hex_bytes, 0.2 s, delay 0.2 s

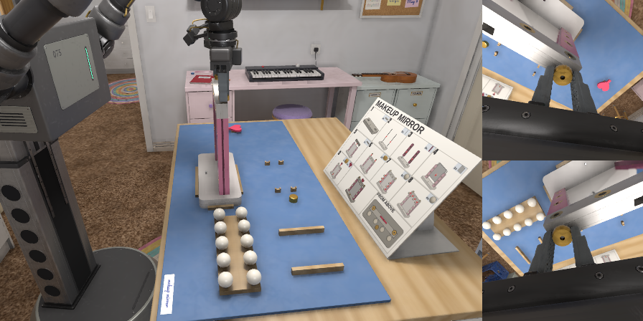R -42 251 807, 1 100 0, 8 0 100, 25. L -69 249 1015, 0 100 0, -45 0 89, 25. Base. Camera 1386, 0 48 88, 100 0 0

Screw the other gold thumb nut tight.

80280880A7FD7FC726A237FF8008007FA80B722A23800800800
